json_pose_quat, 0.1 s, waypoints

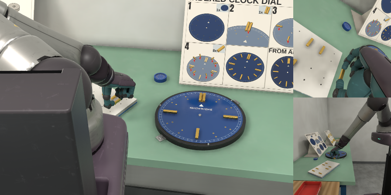R 506 -45 49, 0 0 -100, 78 -63 0, 12, tips 18 27 107, 19 65 108, 7 44 63, -10 41 57, -22 41 51. Base. Camera -539 -171 812, 82 3 -58, 2 -100 -2
{"arm": {"position": [0.506, -0.045, 0.049], "rotation": [0.001, 0.901, 0.433, 0.000], "gripper": 0.012, "thumb": [0.018, 0.027, 0.107], "index": [0.019, 0.065, 0.108], "middle": [0.007, 0.044, 0.063], "ring": [-0.010, 0.041, 0.057], "little": [-0.022, 0.041, 0.051]}, "base": [0.000, 0.000, 0.000]}

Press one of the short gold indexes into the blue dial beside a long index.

{"arm": {"position": [0.512, -0.136, 0.052], "rotation": [0.002, 0.915, 0.403, -0.001], "gripper": 0.000, "thumb": [0.019, 0.043, 0.100], "index": [0.020, 0.051, 0.101], "middle": [0.007, 0.045, 0.063], "ring": [-0.011, 0.044, 0.055], "little": [-0.021, 0.041, 0.051]}}
